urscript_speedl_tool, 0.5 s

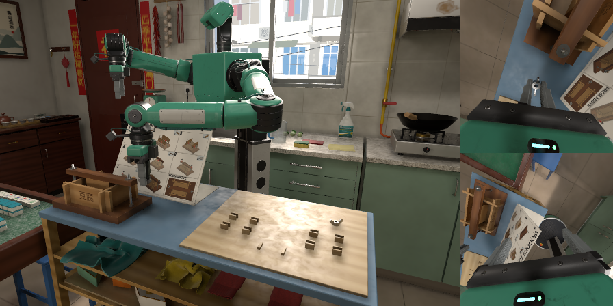R -466 104 1287, -1 100 0, -21 -1 98, 110. L -266 337 882, 0 100 0, 16 0 99, 17. Base. Camera 476, 0 27 96, 100 0 0

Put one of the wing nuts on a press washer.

speedl(in_tool([0.001, 0.001, 0.000, 0.00, 0.00, 0.00]), a=5) # right
rq_move(0) # right
speedl(in_tool([0.136, 0.060, -0.053, 0.00, 0.00, -0.02]), a=5) # left
rq_move(255) # left
set_base([0.000, 0.000, 0.000])
